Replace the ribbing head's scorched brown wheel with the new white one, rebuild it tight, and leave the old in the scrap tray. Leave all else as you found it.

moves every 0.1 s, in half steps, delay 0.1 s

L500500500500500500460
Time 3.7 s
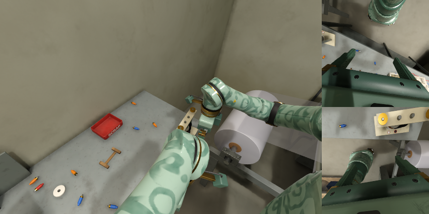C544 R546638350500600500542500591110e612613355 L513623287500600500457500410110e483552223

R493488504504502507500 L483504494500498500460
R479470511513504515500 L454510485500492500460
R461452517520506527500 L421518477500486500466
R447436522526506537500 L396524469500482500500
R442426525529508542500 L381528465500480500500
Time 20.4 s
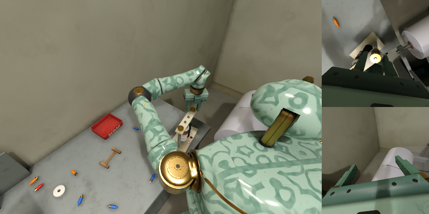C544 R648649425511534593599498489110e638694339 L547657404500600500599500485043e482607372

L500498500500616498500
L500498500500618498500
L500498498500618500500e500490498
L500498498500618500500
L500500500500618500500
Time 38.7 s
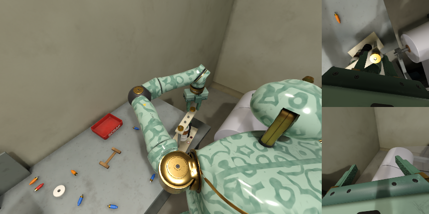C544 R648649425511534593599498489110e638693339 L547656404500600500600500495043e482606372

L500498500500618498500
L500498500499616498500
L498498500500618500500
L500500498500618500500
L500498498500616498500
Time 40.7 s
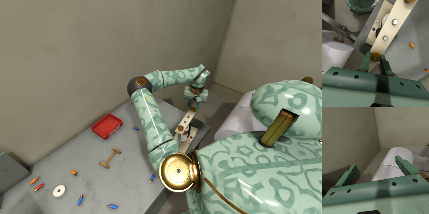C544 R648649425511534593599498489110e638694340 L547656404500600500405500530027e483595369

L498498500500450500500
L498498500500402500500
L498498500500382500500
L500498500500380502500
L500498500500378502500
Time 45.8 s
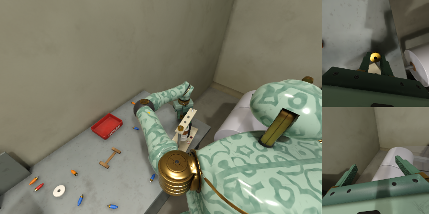C544 R648649425511534593599498489110e638694340 L537695423499600500597501524027e485629374

L500518498
L500508498
hold
hold
L500506498498502500517
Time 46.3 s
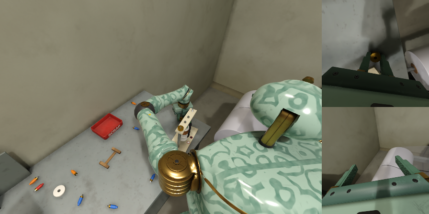C544 R648649424511534593599498489110e638694340 L537698423500600500597500524027e485630374

hold
L500504498500500500500
hold
L500482500
L500452500
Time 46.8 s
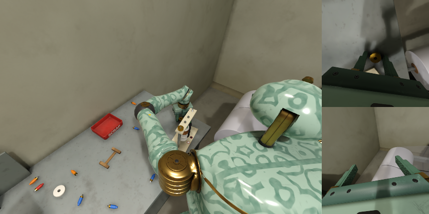C544 R648649425511534593599498489110e638694340 L537697423500600500597500524044e485630374

L500416500
L500388500e492444500
L501374496500508500500
L499372487498524500500
L496386474498550500500
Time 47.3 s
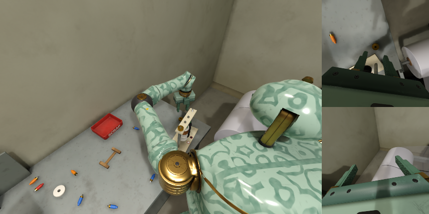C544 R648649425511534593599498489110e638694340 L537669422500600500599500516044e483614373

L493412461498578500500
L491444451498600500500
L490468446498612500500
L491482442498616500500
L489486442498620500500
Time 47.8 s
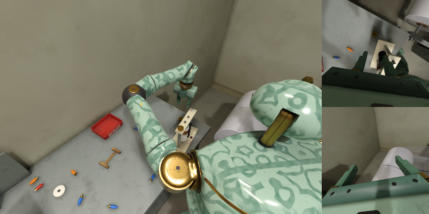C544 R648649425511534593599498489110e638694340 L534655410500600500575501434044e475602368

L489486442499620498500
L489488442499620498500
L490488440500618500500
L491488442500618500500
L491490442498618500500
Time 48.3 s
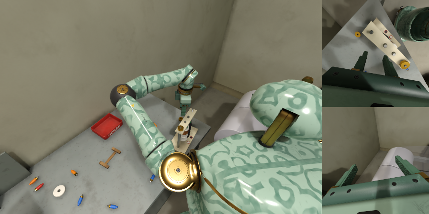C544 R648649425511534593599498489110e638694340 L532652395500600501476501403044e467597360

L489492442498618500500
L489492442498618500500
L489492442498618500500
L491494444498614500500
L492496447500606500500
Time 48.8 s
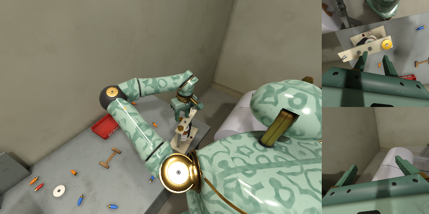C544 R648649425511534593599498489110e638694340 L529650380500600500403501475044e461593353

L494498457500588500500
L495498470498562500500
L496498481498538500500
L499498487500522500500
L499498494500512500500
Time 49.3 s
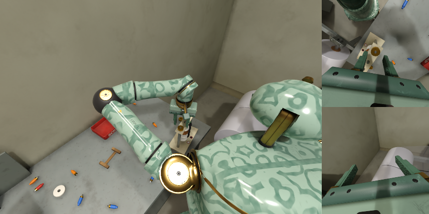C544 R648649425511534593599498489110e638694340 L527650373501600500404501527044e458593350

hold
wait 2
L500500498
hold
hold
L500516500
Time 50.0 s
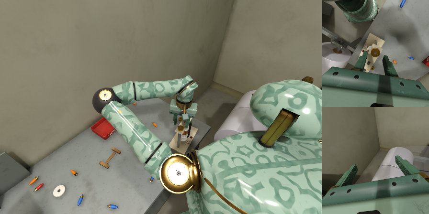C544 R648649425511534593599498489110e638694340 L527650372501600500404501529044e458593350

L499530498500500502500
L499532498
L500524500
L500516498
L500510498
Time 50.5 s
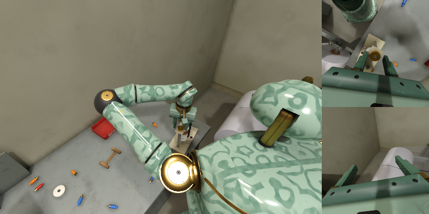C544 R648649425511534593599498489110e638694340 L527657372500600500404500529044e458596351

hold
hold
L500498500500500500460
L500498500500500500460
L500500498500500500468
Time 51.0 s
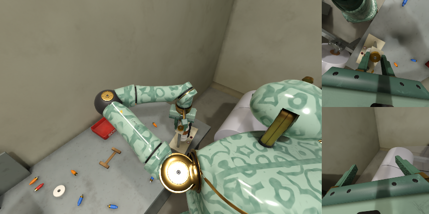C544 R648649425511534593599498489110e638694340 L527657372500600500404500529027e458596352

L498500500
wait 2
L498500500500454500500
L498500500500406500500
L498500500500384502500
L498500500500382502500
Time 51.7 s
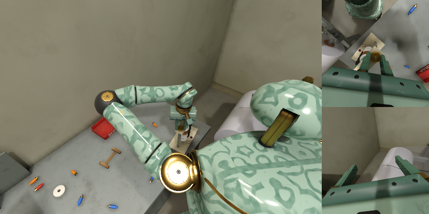C544 R648649425511534593599498489110e638694340 L527657372500600500401500486027e458598352

L498500500500384502500
L500500500500384502500
L500500500500384502500
L500500500500384502500
L500500500500382502500e501504502
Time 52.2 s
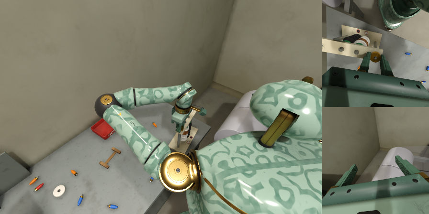C544 R648649425511534593599498489110e638694340 L527657372501600500465500406027e457602352

L500500500498382501500
L500500500498384501500
L501500502498384501500
L501500502498384501500
L501500502500384500500
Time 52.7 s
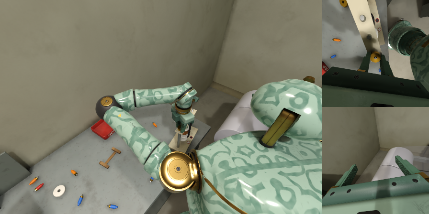C544 R648649424511534593599498489110e638693339 L527657372500600500565500424027e457605353

L500500502500384500500
L500500502500384502500
L499500504500384502500
L499500504500382502500
L499500504501382502500
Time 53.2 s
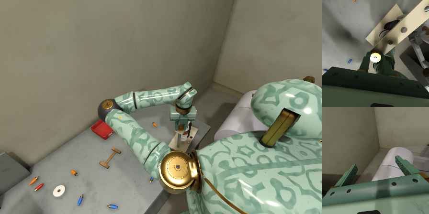C544 R648649424511534593599498489110e638693339 L527657372501600500598499521027e457610355

L497500503501384502500
L497500503500384502500
L498500501499384504500
L498500501499382504500
L498500501500388502500
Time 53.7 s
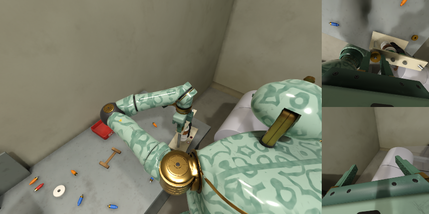C544 R648649424511534593599498489110e638693339 L528657372501600501539499592027e457615356

L496500501500408502500
L496500501500432502516
L496500499498462501500
L498500500
hold
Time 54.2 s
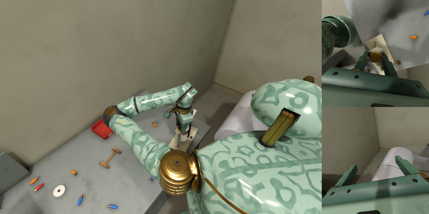C544 R648649425511534593599498489110e638693339 L527657372500600500467500594043e458619357

L502498499502508500500
L500498498502548500500
L498500500500592500500
L500500500498612500500
L500498500500616498500
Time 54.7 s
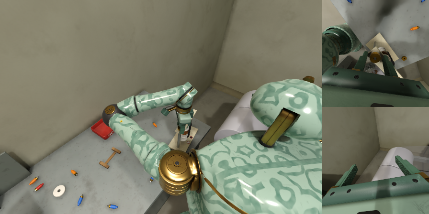C544 R648649425511534593599498489110e638693339 L527657372500600500511500599043e458616356

L500498498500618498500
L500498498500618500500
L500498500500616500500
L500500500500616498500
L500500498500618498500
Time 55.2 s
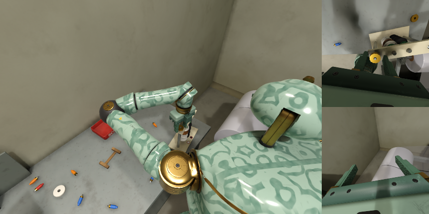C544 R648649425511534593599498489110e638693339 L527657372500600500593500538043e457610355

L500498498500618498500
L500498500500616498500
L500500500500616500500
L500498498500618500500
L500498498500618498500
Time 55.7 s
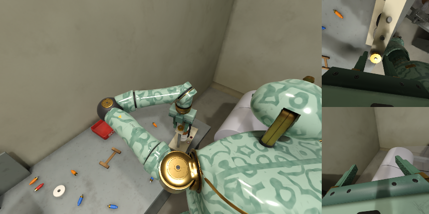C544 R648649425511534593599498489110e638693339 L527657372500600500577500436043e457605354

L500498500500616498500
L498498500500616500500
L500500500500618500500
L500500498500618498500
L500500498500616498500
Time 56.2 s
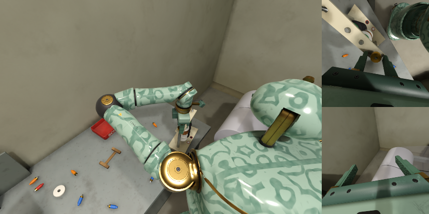C544 R648649425511534593599498489110e638693339 L527657372500600500480500402043e457601353

L498498500500616500500
L500498500500618500500
L500498500500618500500
L500500498500618500500
L500498498500612500500
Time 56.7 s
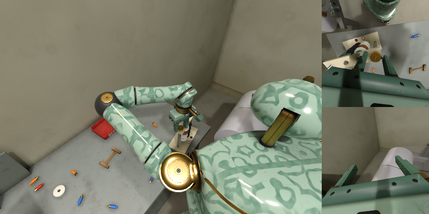C544 R648649425511534593599498489110e638693339 L527657372500600500408500461043e458598352

L500498498500588500500
L500498500500560500460
L500500500500530500460
L500500500500510500466
hold
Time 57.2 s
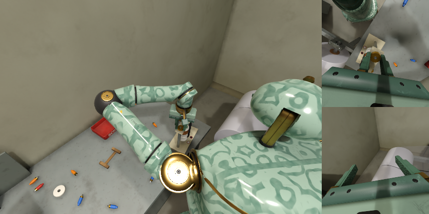C544 R648649425511534593599498489110e638693339 L527657372500600500404500529027e458596352

hold
hold
L498500500500452500500e499498498
L498500500500404500500
L498500500500382500500
L498500500500380502500
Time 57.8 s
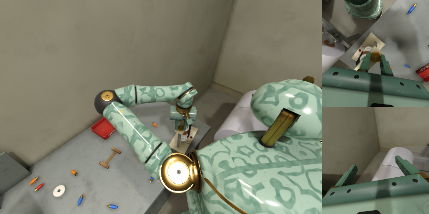C544 R648649425511534593599498489110e638694339 L527657372500600500401500486027e458597352

L500500500500382502500
L500500500500384502500
L500500500500384502500
L500500500500384502500
L500500500500384502500
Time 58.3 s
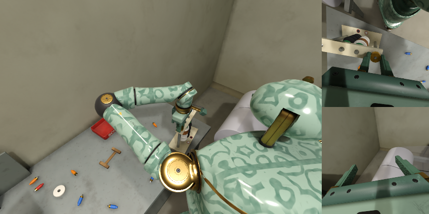C544 R648649425511534593599498489110e638693339 L527657372500600500465500406027e457601353

L500500500498384500500
L500500500500382500500
L500500502500382500500e500510502
L500500502500384502500
L500500502500384502500
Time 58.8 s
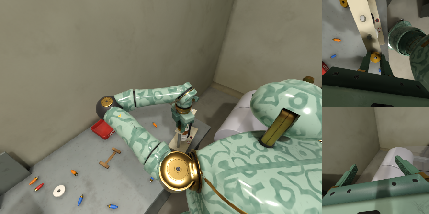C544 R648649424511534593599498489110e638693339 L527657372500600500565500424027e457605353

L500500502500384500500
L500500502500384500500
L500500502500382502500
L500500502500382502500
L500500502500384502500
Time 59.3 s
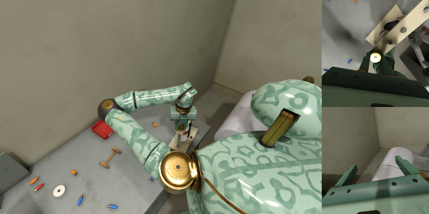C544 R648649424511534593599498489110e638693339 L527657372501600500598499521027e457610355

L498500501500384502500
L498500501500384502500
L498500501500384502500
L498500501500384502500
L498500501499386504500
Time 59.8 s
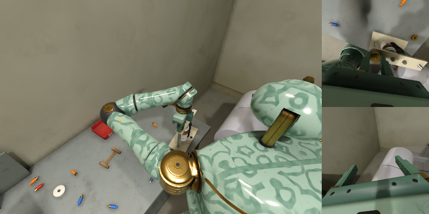C544 R648649424511534593599498489110e638693339 L528657372501600501539499592027e457615356

L498500501498406501500
L498500501498432501516
L498500500500464502500
hold
L500500498498498500500
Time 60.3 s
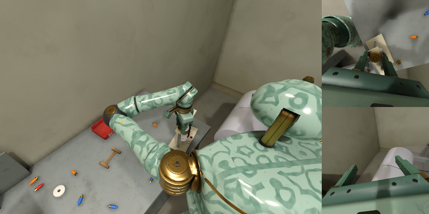C544 R648649425511534593599498489110e638693340 L527657372499600501467499594043e458619357

L500500498498508500500
L500500500500548500500
L500498500500592498500
L500498498500612498500
L500498498500616500500
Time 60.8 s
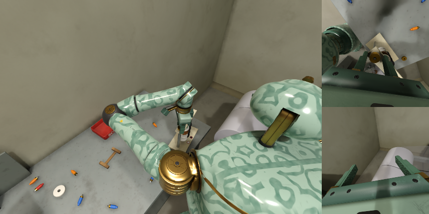C544 R648649425511534593599498489110e638693339 L527657372500600500510500599043e458616356

L500498500500618500500
L500498500500618498500
L500500500500618498500
L499500498500618498500
L500498498500616498500
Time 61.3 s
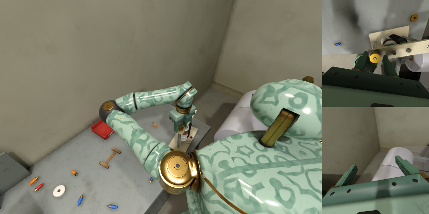C544 R648649425511534593599498489110e638694339 L527657372500600500593500537043e457610355

L500498500500616500500
L500498500500616500500
L500498500500618498500
L500500498500618498500
L500500498500616498500
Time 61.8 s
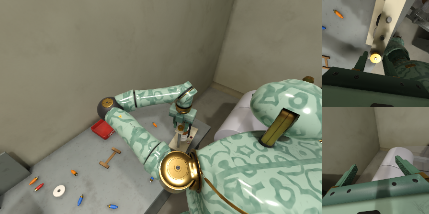C544 R648649425511534593599498489110e638694339 L527657372500600500577500436043e457605354

L500498498500616500500
L500498500500618500500
L500500500500618498500
L500498500500616498500
L498498500500616500500
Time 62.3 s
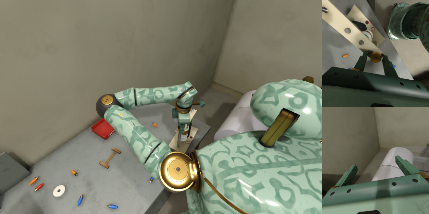C544 R648649425511534593599498489110e638694339 L527657372500600500480500402043e457601353

L500498498500618500500e503480497
L500500498500618500500
L500500498500618500500
L500498500500616500500
L500498500498612500500
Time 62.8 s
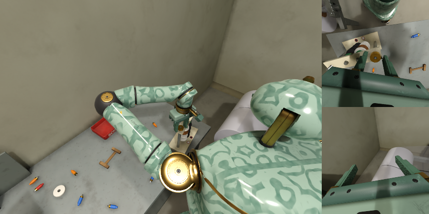C544 R648649425511534593599498489110e638693339 L527657372500600500404500471043e458597352

L500498500500588500500
L500500498500560500460
L500500498500530500460
L499500498500508500472
L498500500
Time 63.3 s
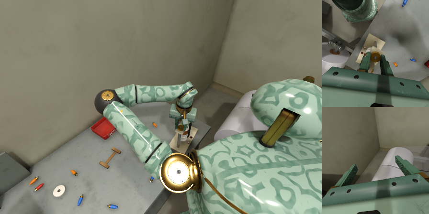C544 R648649425511534593599498489110e638693339 L527657372500600500404500529027e458596351

hold
hold
L498500500500452500500
L498500500500404500500
L498500500500384500500
L498500500500382500500e500506500
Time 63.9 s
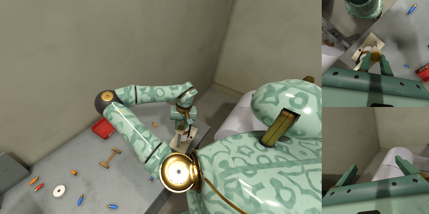C544 R648649425511534593599498489110e638693339 L527657372500600500401500486027e458598352

L500500498500382500500
L500500498500384502500
L500500500500384500500
L500500500500384500500
L500500500500384502500
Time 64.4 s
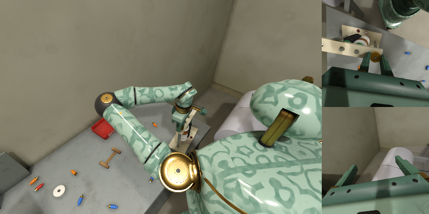C544 R648649425511534593599498489110e638694340 L527657372500600500465500406027e457601352

L500500500500384502500
L502500500500384500500
L502500500500382500500
L501500502500382500500
L501500502500382500500
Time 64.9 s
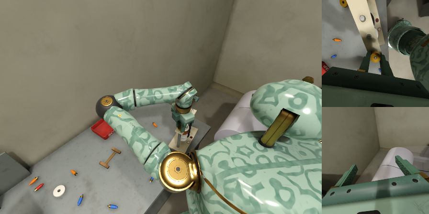C544 R648649424511534593599498489110e638694340 L527657372500600500565500424027e457605353

L500500502500384500500
L500500502500384502500
L499500504500384502500
L499500504500384502500e501510504
L499500504500382502500
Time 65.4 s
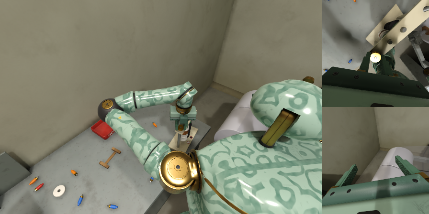C544 R648649424511534593599498489110e638694340 L527657372501600500598499520027e457609355

L499500504500382502500
L497500503500382502500
L498500501500384502500
L498500501499384504500
L498500501499388504500
